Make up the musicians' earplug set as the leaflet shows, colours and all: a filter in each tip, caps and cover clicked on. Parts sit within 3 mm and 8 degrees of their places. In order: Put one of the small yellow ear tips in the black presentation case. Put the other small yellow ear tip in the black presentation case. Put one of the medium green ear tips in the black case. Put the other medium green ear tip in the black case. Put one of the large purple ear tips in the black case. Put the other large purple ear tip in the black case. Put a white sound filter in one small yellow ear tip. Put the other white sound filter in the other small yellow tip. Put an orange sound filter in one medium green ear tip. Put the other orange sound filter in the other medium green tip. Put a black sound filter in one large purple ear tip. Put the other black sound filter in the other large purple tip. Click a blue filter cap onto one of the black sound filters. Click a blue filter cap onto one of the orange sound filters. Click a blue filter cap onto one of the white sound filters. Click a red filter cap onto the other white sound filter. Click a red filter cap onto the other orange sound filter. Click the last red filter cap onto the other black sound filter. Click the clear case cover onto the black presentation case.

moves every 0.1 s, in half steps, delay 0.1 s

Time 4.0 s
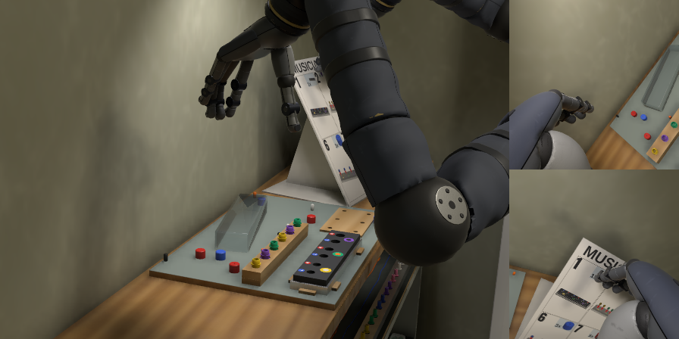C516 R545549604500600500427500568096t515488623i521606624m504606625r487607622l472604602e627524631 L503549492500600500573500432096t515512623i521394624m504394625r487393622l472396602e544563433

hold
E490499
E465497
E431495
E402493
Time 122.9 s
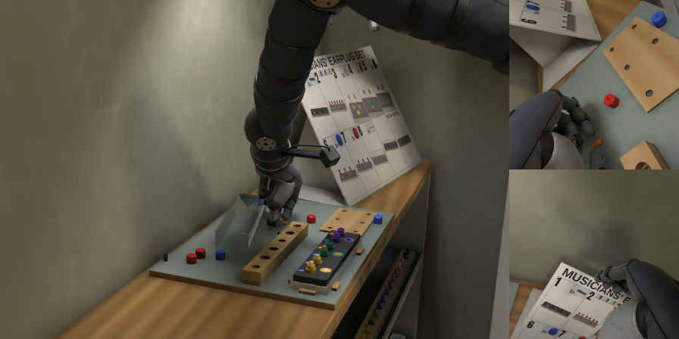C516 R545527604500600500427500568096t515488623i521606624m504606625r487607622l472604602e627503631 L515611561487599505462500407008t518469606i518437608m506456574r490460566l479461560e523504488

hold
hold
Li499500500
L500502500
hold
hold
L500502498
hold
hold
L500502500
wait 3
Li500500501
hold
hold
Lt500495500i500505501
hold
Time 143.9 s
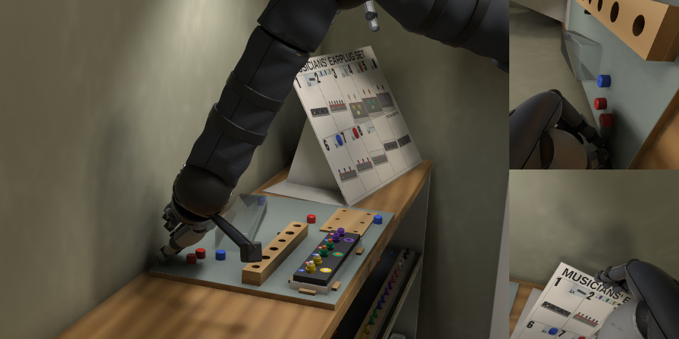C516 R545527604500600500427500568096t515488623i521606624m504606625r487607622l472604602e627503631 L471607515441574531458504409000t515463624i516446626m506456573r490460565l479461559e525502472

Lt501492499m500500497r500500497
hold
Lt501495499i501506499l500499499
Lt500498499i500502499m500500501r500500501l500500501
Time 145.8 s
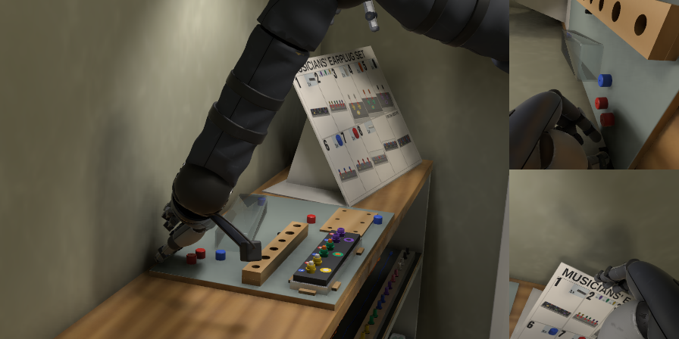C516 R545527604500600500427500568096t515488623i521606624m504606625r487607622l472604602e627503631 L471606515440574531458504409005t515467624i516439625m506456574r490460566l478461559e525502472

L500484500
L500484500
L500486498
L500490498
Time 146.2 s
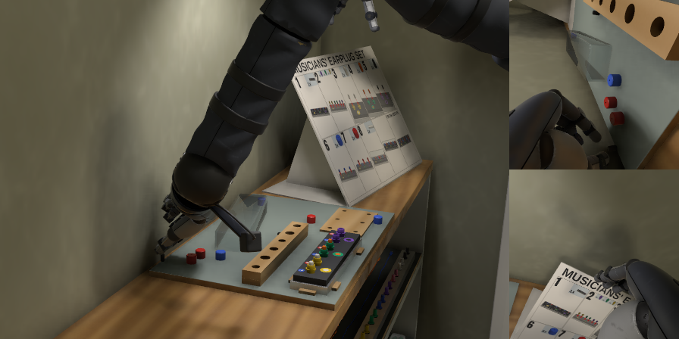C516 R545527604500600500427500568096t515488623i521606624m504606625r487607622l472604602e627503631 L471603515441574531458504410005t515467624i516439625m506456574r490460566l478461559e526499472

L500494498
L500496500
hold
hold
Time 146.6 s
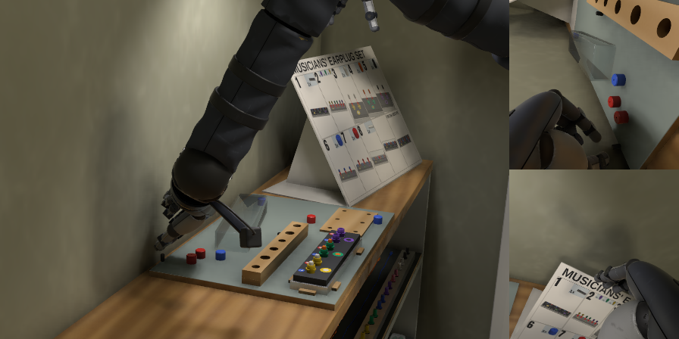C516 R545527604500600500427500568096t515488623i521606624m504606625r487607622l472604602e627503631 L471602515441574531458504409005t515467624i516439625m506456574r490460566l478461559e527498472

L500500500
L498504500
L496508500
L496510500
L498510500
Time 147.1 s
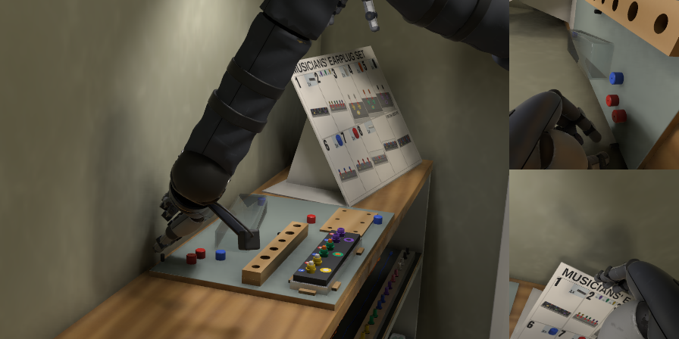C516 R545527604500600500427500568096t515488623i521606624m504606625r487607622l472604602e627503631 L470603515441574531458504409005t515467624i516439625m506456574r490460566l478461559e526499473

L498510500
L500510500
L500510500
L500510500
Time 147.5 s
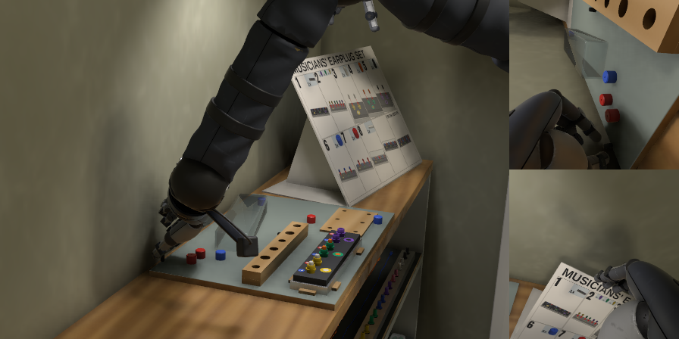C516 R545527604500600500427500568096t515488623i521606624m504606625r487607622l472604602e627503631 L470605515441574531458504410005t515467624i516439625m506456574r490460566l478461559e526501473

L500508500
L500506500
hold
hold
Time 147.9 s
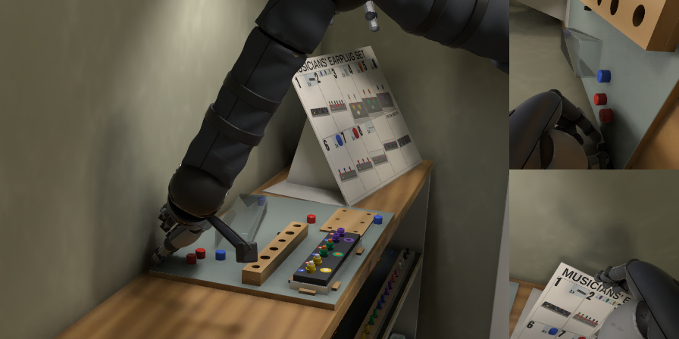C516 R545527604500600500427500568096t515488623i521606624m504606625r487607622l472604602e627503631 L470607515441574531458504409005t515467624i516439625m506456574r490460566l478461559e525503473

L502500500t500497500i500502500
Lt500495500i500505500
Lt500495500
Lt500495500i500505500
Lt500495500i501505500
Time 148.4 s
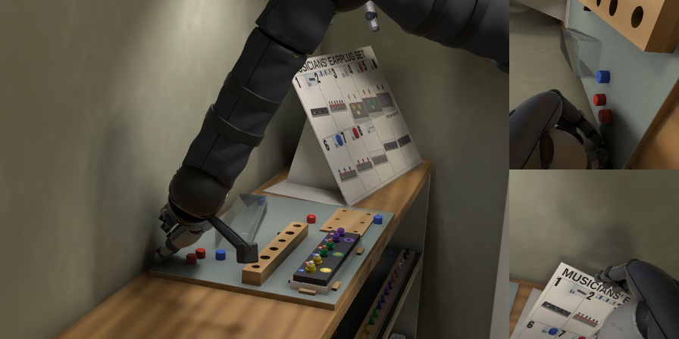C516 R545527604500600500427500568096t515488623i521606624m504606625r487607622l472604602e627503631 L470607515441574531458504409000t515463625i516443626m506456574r490460566l478461559e525503473

Lt500498499i500503499
Lt501496498i501506498m500500498r500499498l501500498
Lm500500497r500500497
Lt501492498i501507498l501500497
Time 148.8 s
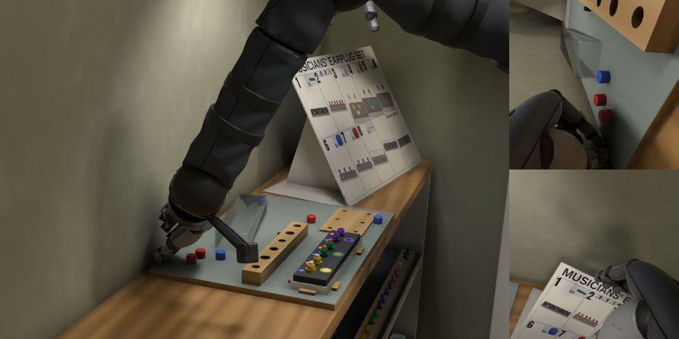C516 R545527604500600500427500568096t515488623i521606624m504606625r487607622l472604602e627503631 L470607515441574531458504409000t515462624i516445626m506456573r490460565l479461558e525503473

Lm500500497r500500497
Lm500500497l500500498
hold
L502498500t501494498m500500498r500499498l500499498
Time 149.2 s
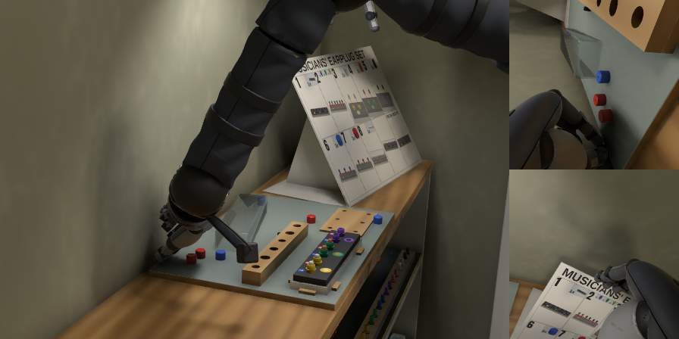C516 R545527604500600500427500568096t515488623i521606624m504606625r487607622l472604602e627503631 L470607515441574531458504409000t515461624i516445626m506456569r490460562l479461556e525503473

L504496500
L506496498
L510496496
L510498496
